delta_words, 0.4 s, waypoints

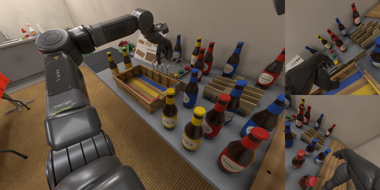R 278 187 141, 0 100 0, 81 0 59, 96, tips 15 -12 123, 21 106 124, 4 106 125, -13 107 122, -28 104 102. L 79 261 564, -1 100 0, -79 -1 -61, 52, tips 15 -14 125, 21 -81 126, 4 -83 125, -12 -82 122, -27 -89 109. Base. Head 54 35. Camera 1270, -9 65 75, 99 14 0

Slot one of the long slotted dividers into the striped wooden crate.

R right 0 tipaway 0 L right 46 down 32 away 31 ccw 1 close 27t500487500i500513500m500516500r500515500l500519500 B500500500
